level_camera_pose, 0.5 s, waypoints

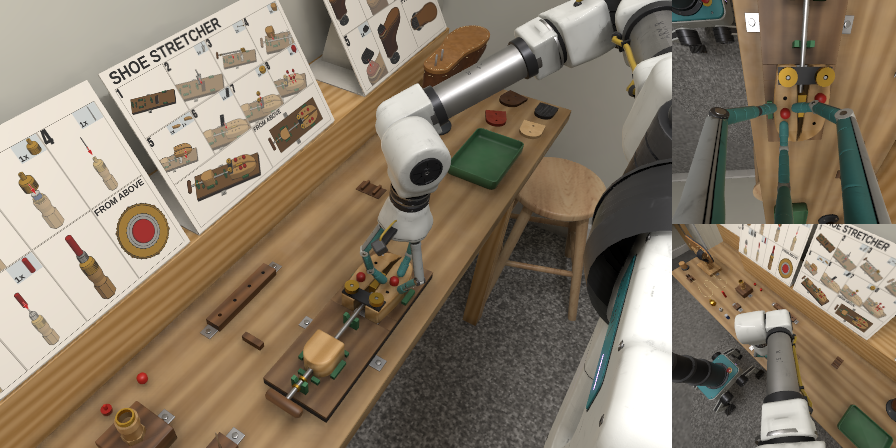R 103 769 660, -2 100 8, -44 -8 89, 26, tips 0 -19 199, 17 10 200, -17 10 200. Base. Camera 835, 0 69 72, 100 0 0
R526692415498600508456492589026t500500500i500500500m500500500 B500500500

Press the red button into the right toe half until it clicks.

R526689416500600501456500590026i500499500
